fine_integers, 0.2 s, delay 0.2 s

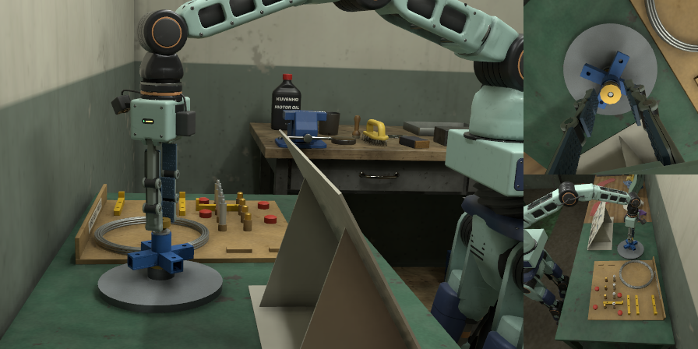R 684 180 977, 0 0 -100, -36 -93 1, 42. Base. Camera 640 1147 1249, -12 -97 -21, -99 11 4
68367,18042,97745,30826,-5794,-26,4206,0,0,0

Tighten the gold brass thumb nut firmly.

68373,18130,97731,31295,1866,-71,4206,-15,-10,-3
